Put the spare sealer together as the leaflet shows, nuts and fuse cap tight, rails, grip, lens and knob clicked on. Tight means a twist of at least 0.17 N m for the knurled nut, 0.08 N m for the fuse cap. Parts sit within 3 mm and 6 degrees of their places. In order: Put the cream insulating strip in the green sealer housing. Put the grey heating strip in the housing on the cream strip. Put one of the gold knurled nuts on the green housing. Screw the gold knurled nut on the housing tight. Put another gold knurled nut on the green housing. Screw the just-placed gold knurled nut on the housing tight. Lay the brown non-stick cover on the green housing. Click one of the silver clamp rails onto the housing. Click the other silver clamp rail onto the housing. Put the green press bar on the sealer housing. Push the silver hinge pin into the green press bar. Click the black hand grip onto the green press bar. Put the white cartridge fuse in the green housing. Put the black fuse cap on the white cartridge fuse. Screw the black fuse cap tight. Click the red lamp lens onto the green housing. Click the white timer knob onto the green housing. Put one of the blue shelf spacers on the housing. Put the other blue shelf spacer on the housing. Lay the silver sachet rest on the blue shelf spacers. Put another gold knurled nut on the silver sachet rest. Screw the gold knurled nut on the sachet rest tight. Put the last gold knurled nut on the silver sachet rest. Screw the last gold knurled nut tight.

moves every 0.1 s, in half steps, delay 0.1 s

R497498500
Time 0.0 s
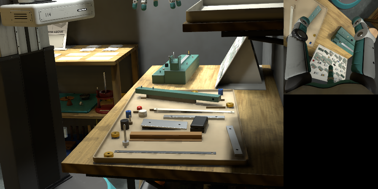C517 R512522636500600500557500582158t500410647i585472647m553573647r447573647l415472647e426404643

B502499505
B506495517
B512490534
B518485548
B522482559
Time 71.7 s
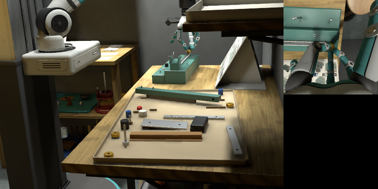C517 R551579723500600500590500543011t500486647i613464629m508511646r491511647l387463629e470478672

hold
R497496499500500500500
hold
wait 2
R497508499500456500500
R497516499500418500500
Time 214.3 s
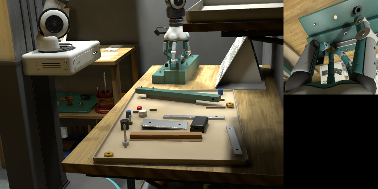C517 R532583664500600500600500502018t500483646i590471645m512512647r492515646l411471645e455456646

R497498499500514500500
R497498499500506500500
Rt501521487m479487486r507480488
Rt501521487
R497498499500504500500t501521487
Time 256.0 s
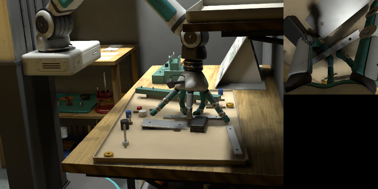C517 R530603542491599491521510597030t500477633i613463629m514518632r486519632l388464630e469480594

Rt500505500m497496500r503496500
Rt500505500m497496500r503496500
Rt500505500m497496500r503496500
Rt500500499m500499500r500499500
Rt500502498i499500501m499498498r501498498l501500501
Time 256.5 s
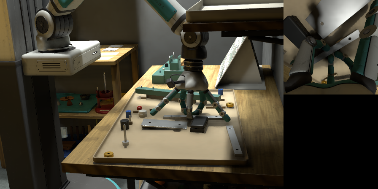C517 R530603542491599491521510597019t500483634i613463629m510514634r490515634l387463629e469479594

Rt500504496i497501503m498496496r502496496l503501503
Rt500506496i493502506m497496496r503496496l507502506
Ri492503507l508502507
Rl507502506
Ri494502505m497495497r502495497l506502505
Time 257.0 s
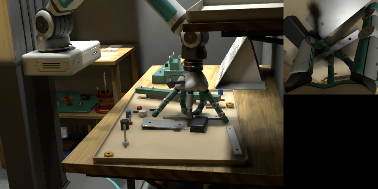C517 R530603542491599491521510597019t500483632i606465635m510515633r490515632l393465634e469480594

Ri494502505m498495497l507502505
hold
R498494501500500500500
R499486503499500496500l506502504
R499476503499498492500l506502504
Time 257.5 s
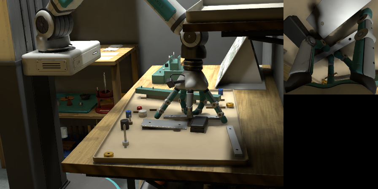C517 R531602542493599490521511597018t500483633i600467640m509515633r490515633l399467639e468478595

R499468503498498490500l506502504
R501462504498500488500l506502503
R500462504498500488500
R499472503499500492500
R501486502m499494497l504502502
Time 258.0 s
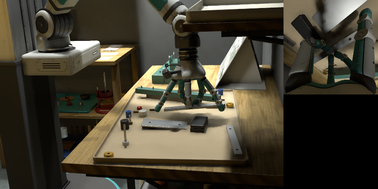C517 R531594542502599488522511597018t500483633i600468640m509515633r490515633l406469643e464472597

hold
hold
R498498501499500498500
hold
hold
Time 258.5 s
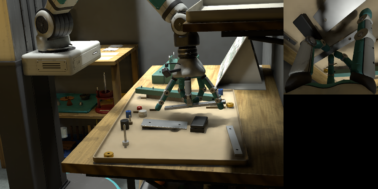C517 R531593543503599488522511597018t500483633i600468640m510514633r490514633l410471645e463471598

R498474516497494493500m499494496r501494496l501500501
R500452539495488487500
R505450580496478491500
R510466614499468503500
R512474630499462509500t500506496m500494497r500495497l500500499
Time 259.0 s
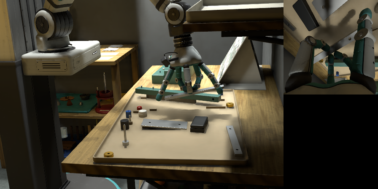C517 R533585555511599487510512599018t500483633i600468640m509514632r490514632l410471645e457463605

R513476632500462511500
R511476633501462513500
R512478635502462512500
R512478635502462512500
R511476633502460512500
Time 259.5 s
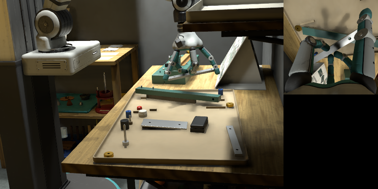C517 R537579592504599489473512596018t500483634i600468640m510514632r490514632l410471644e455457621

R513476632504460511500
R514478634506462510500
R512478635506462510500
R511476633506462510500
R513476632506462510500t500507495m501495498r499496499l501500501
